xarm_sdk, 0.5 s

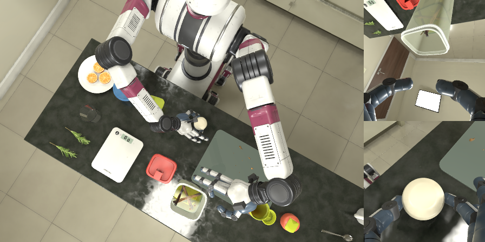R 415 203 49, -43 57 -70, 75 66 7, 55, tips 0 -39 145, 23 79 145, 0 34 147, -23 79 145. L 659 368 392, 56 -45 -69, 47 86 -19, 30, tips 0 25 129, 23 -103 129, 0 -23 131, -23 -103 129. Camera 590 212 1192, -13 -7 -99, -50 87 0
right.set_servo_cartesian([415.0, 203.1, 49.5, 174.6, -45.2, 134.9])
right.set_gripper_position(371)
right.move_thumb(0.0, -38.7, 144.9)
right.move_index(23.0, 79.2, 144.9)
right.move_middle(0.0, 34.0, 146.7)
right.move_ring(-23.0, 79.2, 144.9)
left.set_servo_cartesian([659.1, 367.6, 391.8, -164.6, 44.0, 162.5])
left.set_gripper_position(204)
left.move_thumb(0.0, 24.8, 128.8)
left.move_index(23.0, -102.6, 129.1)
left.move_middle(0.0, -23.2, 131.0)
left.move_ring(-23.0, -102.6, 129.1)

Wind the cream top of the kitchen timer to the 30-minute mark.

right.set_servo_cartesian([415.0, 202.2, 44.3, 174.5, -45.2, 131.0])
right.set_gripper_position(272)
right.move_thumb(0.0, -17.4, 140.2)
right.move_index(23.0, 79.1, 145.0)
right.move_middle(0.0, 0.3, 135.7)
right.move_ring(-23.0, 79.1, 145.0)
left.set_servo_cartesian([659.0, 367.7, 392.0, -164.6, 44.0, 162.5])
left.set_gripper_position(206)
left.move_thumb(0.0, 24.7, 128.8)
left.move_index(23.0, -102.1, 129.7)
left.move_middle(0.0, -23.3, 130.9)
left.move_ring(-23.0, -102.1, 129.7)
